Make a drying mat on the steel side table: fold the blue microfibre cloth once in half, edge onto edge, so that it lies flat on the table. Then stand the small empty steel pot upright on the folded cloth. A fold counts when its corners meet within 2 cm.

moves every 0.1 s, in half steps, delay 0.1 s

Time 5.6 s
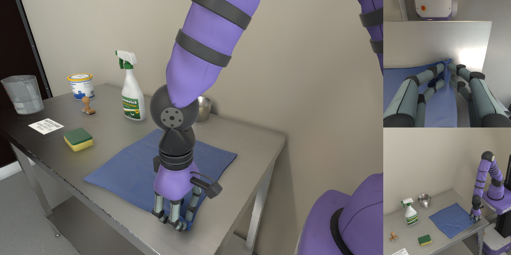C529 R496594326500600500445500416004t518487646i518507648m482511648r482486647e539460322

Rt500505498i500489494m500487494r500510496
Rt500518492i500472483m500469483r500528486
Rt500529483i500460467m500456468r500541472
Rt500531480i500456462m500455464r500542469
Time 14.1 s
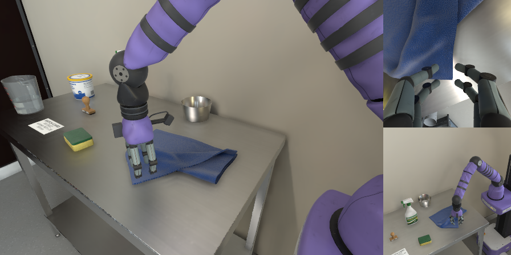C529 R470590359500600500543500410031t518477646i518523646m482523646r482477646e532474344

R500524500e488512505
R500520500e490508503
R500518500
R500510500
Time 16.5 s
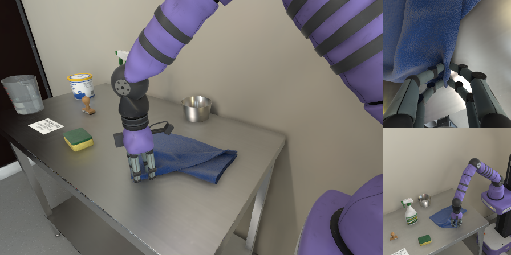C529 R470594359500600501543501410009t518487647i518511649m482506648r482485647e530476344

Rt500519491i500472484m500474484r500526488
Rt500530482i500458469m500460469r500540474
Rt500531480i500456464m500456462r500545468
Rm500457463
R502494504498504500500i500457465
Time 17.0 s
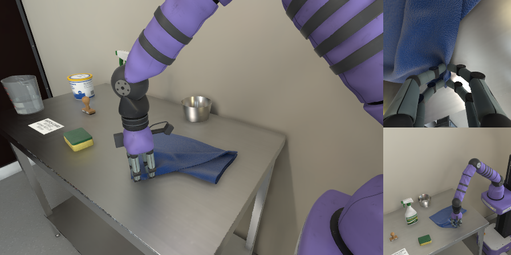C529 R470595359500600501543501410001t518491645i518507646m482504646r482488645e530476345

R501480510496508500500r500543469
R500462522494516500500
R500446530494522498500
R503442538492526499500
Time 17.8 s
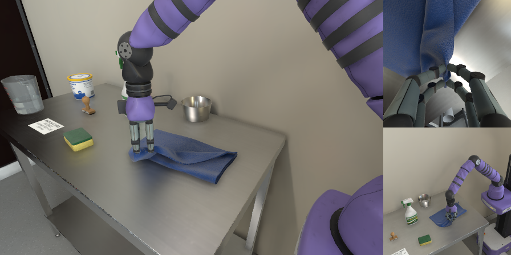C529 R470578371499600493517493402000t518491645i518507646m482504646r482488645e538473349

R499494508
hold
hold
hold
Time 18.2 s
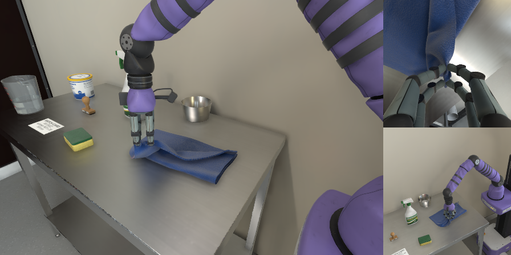C529 R470577373498600491514492401000t518491645i518507646m482504646r482488645e538473349

hold
hold
R500498504500502500500
R501490518498508500500
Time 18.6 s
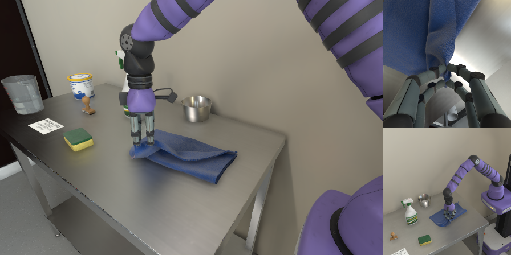C529 R470577373498600491514492401000t518491645i518507646m482504646r482488645e538473349

R501484536496516500500
R500482554494522500500
R499482562492528501500
R502490572490532501500
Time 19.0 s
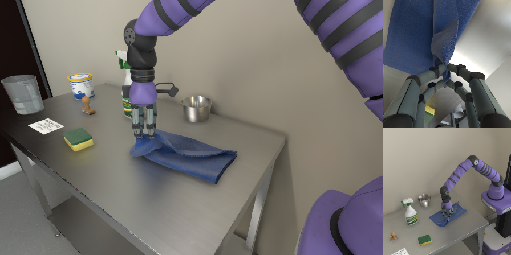C529 R470573382497599488501488401000t518491645i518507646m482504646r482488645e538477354

R502500576490532501500
R502514578490532499500
R500524572492532499500
R501532564492532501500
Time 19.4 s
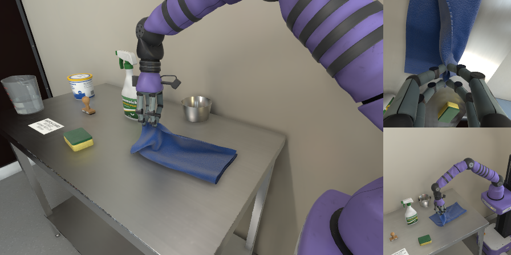C529 R470574398493598482477481405000t518491645i518507646m482504646r482488645e537487363

R500536554492530501500
R502538544494526500500
R501538532494522500500
R500536526496514500500
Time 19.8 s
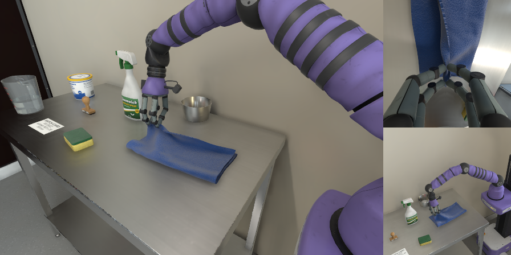C529 R470582409489597478457475413000t517491645i518507646m482504646r482488645e536497370

R500538522498506502500
R499534516500504502500
R501526512
R500514506
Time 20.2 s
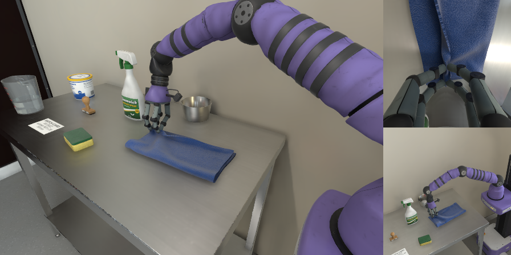C529 R470590414487596477453474416000t517491645i518508646m482504646r482488645e535503373

hold
hold
hold
Rt501529481i500457466m500458464r500542470
Rt501520488i500468478m500469477r500532481
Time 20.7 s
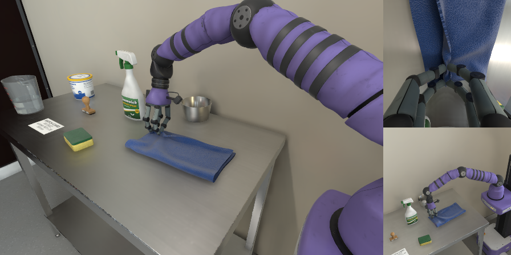C529 R470591414487597477453474416000t517491645i518508646m482504646r482488645e535504373

Rt501502498i500493494m500495494r500509495
Rt501488502i500513500m500516500r500491501
Rt501485502i500516500m500519500r500487502
Rt501485503i500517502m500519501r500485503
Rt500495501i500508501m500509501r500493501
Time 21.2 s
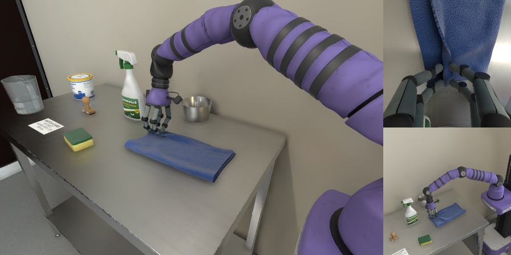C529 R470591414487597477453474416025t518479646i518519646m482519646r482480646e535504373

Ri500502500m500501500r500499500
Ri500499500m500498500
R500498500
R500496500
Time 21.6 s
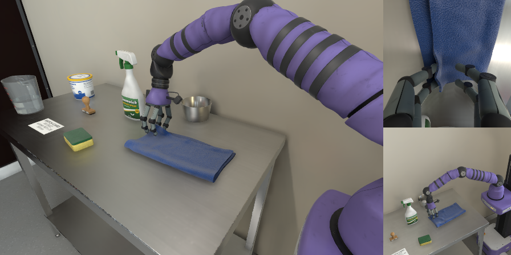C529 R470591414487597477453474416031t518476647i518523647m482523646r482476647e535504373

hold
R502492500
R502478500
R500462500
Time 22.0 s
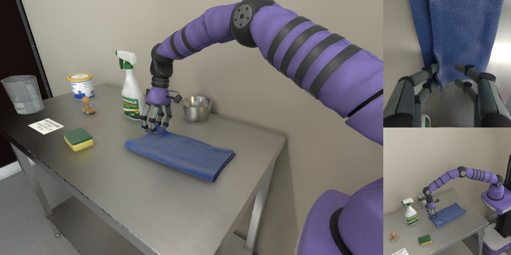C529 R470589414487597477453474416031t518476647i518523647m482523646r482476647e535502373

R500440500
R500426500
R506422504
R511432509
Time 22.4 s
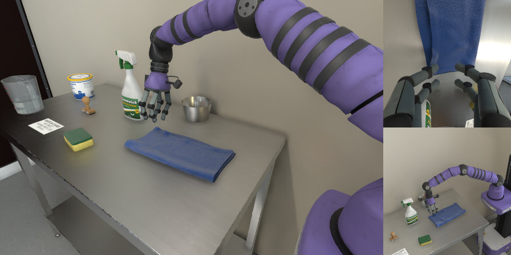C529 R471574415487597478453474416031t518476647i518523647m482523646r482477647e537497371

R513450513502510498500
R513472515504520496500
R515484515504526496500
R520492518506532496500
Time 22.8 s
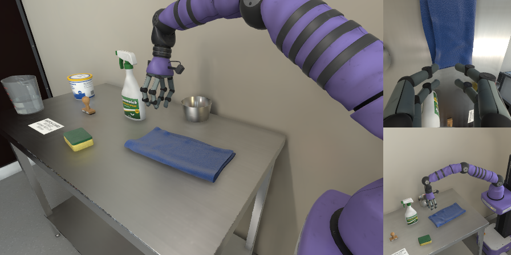C529 R474566418487597481442477422031t518476647i518523647m482523646r482477647e538493369

R522494522508534495500
R524494526508536495500
R526496528506536496500
R528496528506536496500
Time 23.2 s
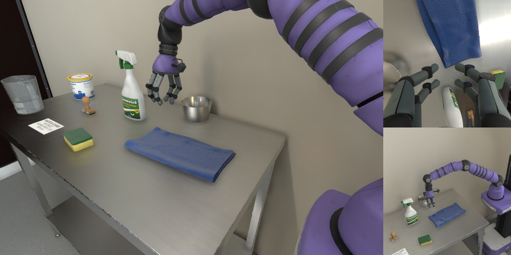C529 R479565424486599490422483440031t518476647i518523647m482523646r482477647e541488368

R526496528508534495500
R526494526508534495500
R526496526508536495500
R526496528508536495500
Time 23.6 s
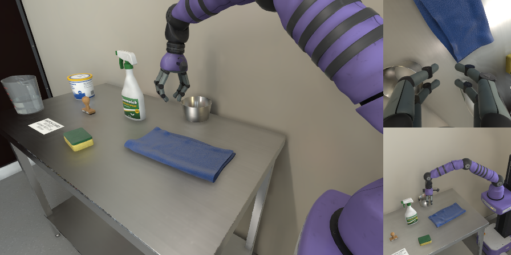C529 R485565430488599499408489462031t518476647i518523647m482523646r482477647e542485366

R526496528507534493500
R526496528507534493500
R524496528506534496500
R526494528506536496500
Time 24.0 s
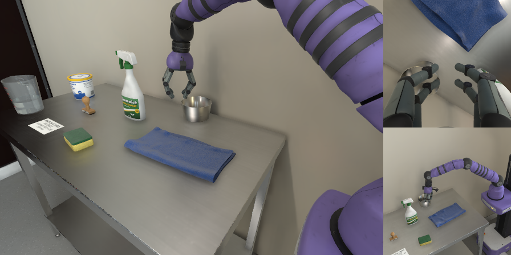C529 R491564436493600506401494488031t518476647i518523647m482523646r482477647e541485365

R526496528508536495500
R526496528508534495500
R526496528507534493500
R524496528507536493500
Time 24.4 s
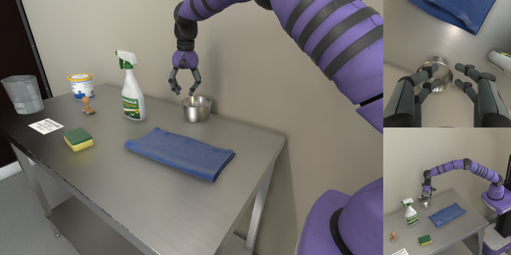C529 R497563443500599513401498515031t518476647i518523647m482523646r482477647e540486365

R522496524508536495500
R522498524508534495500
R520504522506534496500
R516510519506532496500
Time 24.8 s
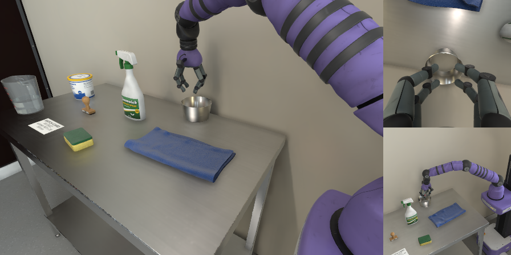C529 R502563449507598517409500541031t518476647i518523647m482523646r482477647e538489366

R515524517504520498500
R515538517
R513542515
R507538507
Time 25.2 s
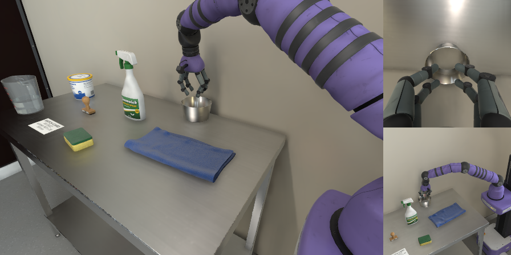C529 R505570452510598518413500549031t518476647i518523647m482523646r482477647e537493369

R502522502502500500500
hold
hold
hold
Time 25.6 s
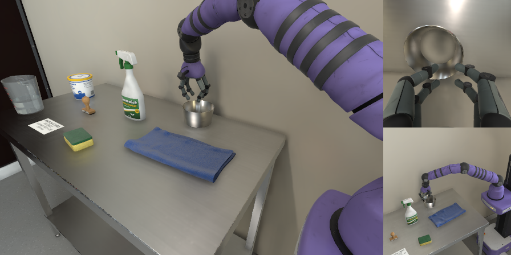C529 R506573453510598518413500549031t518476647i518523647m482523646r482477647e537494369

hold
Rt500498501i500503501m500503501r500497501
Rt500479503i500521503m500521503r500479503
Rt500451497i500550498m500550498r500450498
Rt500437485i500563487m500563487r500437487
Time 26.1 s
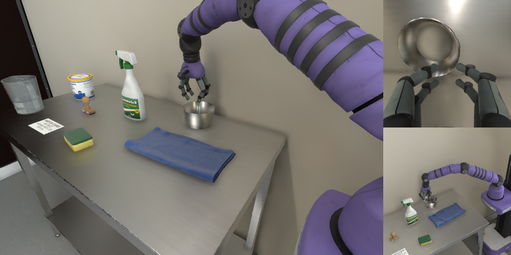C529 R506573453510598518413500549057t518462650i518536649m482536649r482464649e537494369

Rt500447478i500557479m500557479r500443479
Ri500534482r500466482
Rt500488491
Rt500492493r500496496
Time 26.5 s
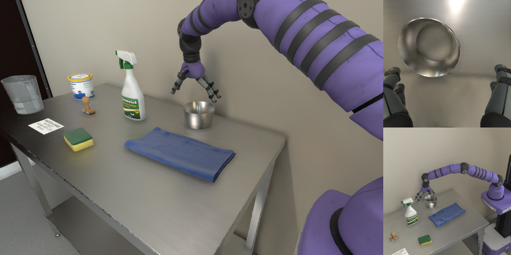C529 R506573453510598518413500549126t518406634i518600631m482600631r482400631e537494369

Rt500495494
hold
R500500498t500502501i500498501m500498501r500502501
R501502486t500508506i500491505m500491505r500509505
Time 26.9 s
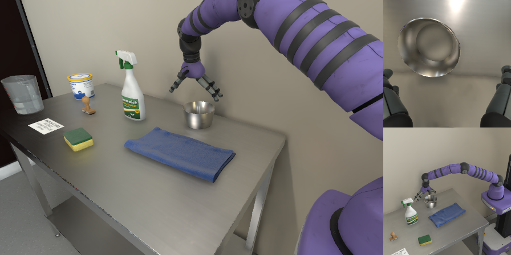C529 R506573453510598518413500549126t518399627i518602629m482602629r482398629e537494369

R504502472t500503502i500498502m500498502r500502502
R506502453t500510507i500484510m500485510r500516510
R509508441t500503503i500496502m500496502r500505502e496452456
R510522449t500503503i500498500m500499500r500502500
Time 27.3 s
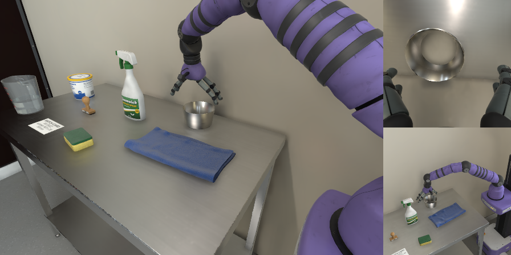C529 R506574445510598519413500549126t518408633i518591637m482592636r482409636e536485362

R510538469t500501502i500501499m500500499r500499499
R509548491t500502502
R506550504
R505542508
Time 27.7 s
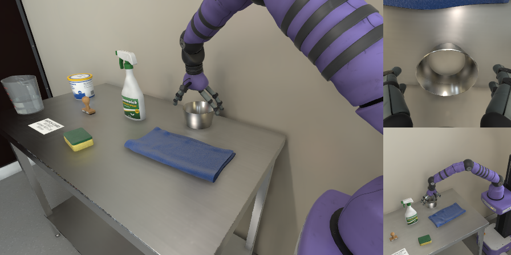C529 R508583439510598519413500549126t518409636i518591636m482590636r482409636e535486361

R505530508
R502516502
hold
hold
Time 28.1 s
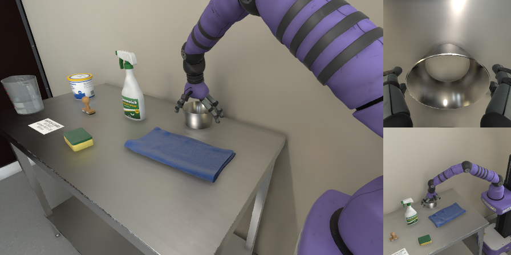C529 R509589440510598518413500549126t518410636i518590636m482590636r482410636e535488363

hold
Rt500503502i500496503m500498502r500503502
Rt500508506i500491507m500492506r500508506
Rt500512508i500486509m500488508r500512508
Rt500512507i500485507m500486508r500512507
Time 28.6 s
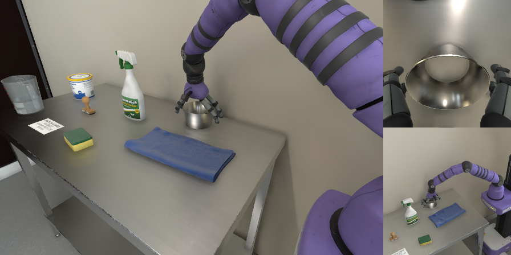C529 R509588440510598518413500549126t518415640i518585641m482586640r482414640e535488363

Rt500511504i500484504m500487505r500513505
Rt500505502i500488502m500497501r500507502
Rt500505501i500487504m500483505r500517505
Rt500518504i500469506m500459507r500539507
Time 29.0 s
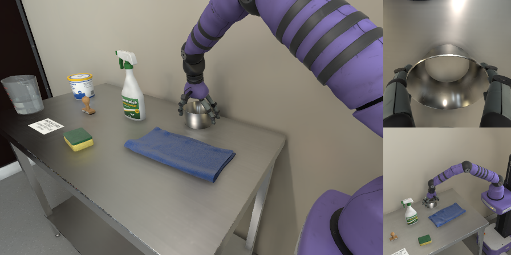C529 R509588440510598518413500549126t518426646i518568646m482576644r482425645e535488363

Rt500533504i500448502m500438503r500559503
R502490500t500529504i500450501m500444502r500559503
R502476500r500555503
R500456502
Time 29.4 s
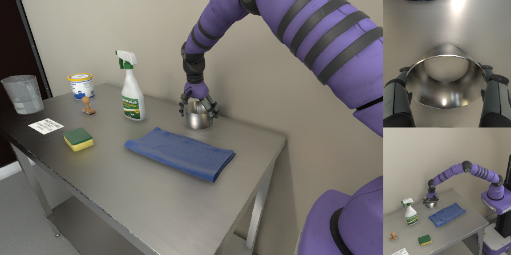C529 R509587440510598518413500549108t519437647i518560648m482565646r482431645e535487362

R500442500
R500442500t499524503
R500452500
R500472500
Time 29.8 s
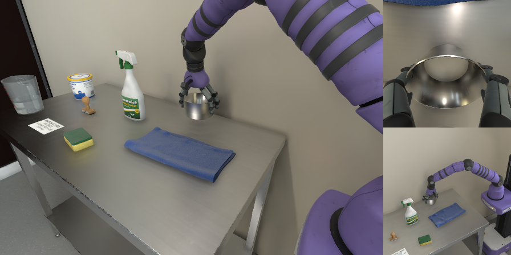C529 R509576440510598518413500549108t519436647i518560648m482565646r482431645e537483360

hold
hold
hold
R497482488
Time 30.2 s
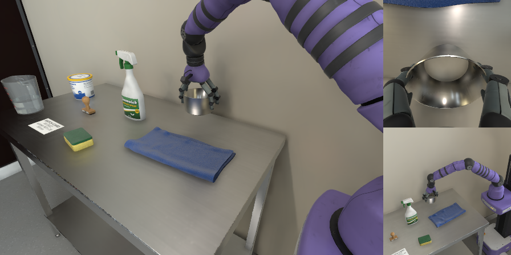C529 R509573441510598518413500549108t519437647i518560648m482565646r482431645e538482360

R494466474
R486470447r500554503
R480484421
R472492406
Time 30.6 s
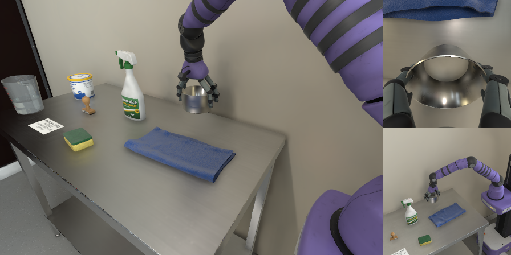C529 R506568430510598519413500549108t519437647i518560648m482565646r482432645e538475351

R472494402
R472496400
R472496400
R472496402i501455501m501449502r501555503
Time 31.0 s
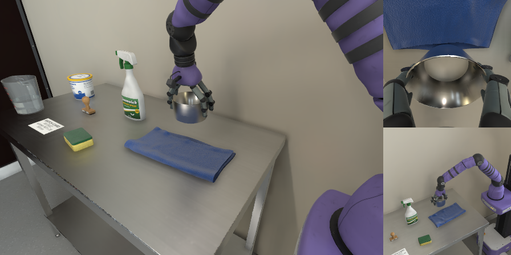C529 R499568408510598519413499549108t519437647i518560648m482565646r482432645e538467338

R474500406
R480518425
R486538449
R492554473
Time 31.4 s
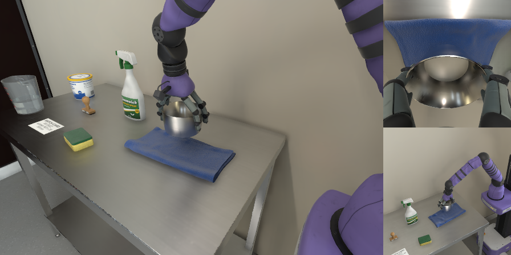C529 R494572391510598519413500549108t519437647i518560648m482565646r482432645e536464330

R497558490
R500550498498500500500
R500538500i501455501m501449502r501556503
R500526500
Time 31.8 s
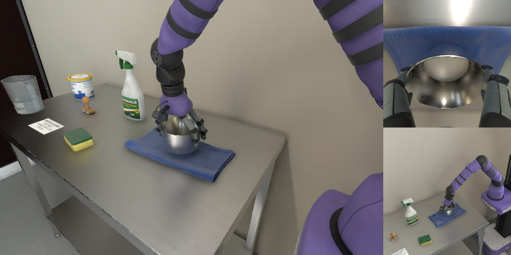C529 R494583390510598518413500549108t519437647i518560648m482565646r482432645e531468332

R502520500
R502510500
Ri501455501m501449502r501556503
Ri501455501m501449502r501556503
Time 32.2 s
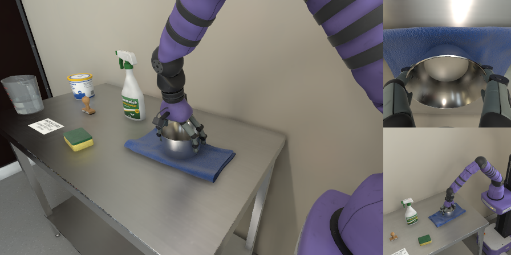C529 R494586390510598518413500549108t519436647i518560648m482565646r482431645e530469333

Ri501455501m501449502r501557503
Rt499517503i501466502m501461504r501543505
Rt500506501i500489502m500487503r500514504
R500502500t500499500i500500501m500500501r500500501
Ri500501501m500500501r500500501
Rt500499501i500500501m500499502r500501502
Rt500500501i500499501m500498502r500502502
Rt500497501i500503501m500501502r500500502
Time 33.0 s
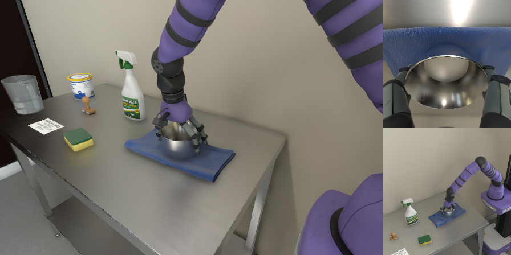C529 R494586390510598518413500549119t519431647i518566647m482572646r482425644e530470333

Rt499490498i500511498m500507499r500496500
Rt499484493i500518493m500512494r500490496
Rt499483490i500518490m500512492r500491494
Rt500490493i500511493m500508494r500493495
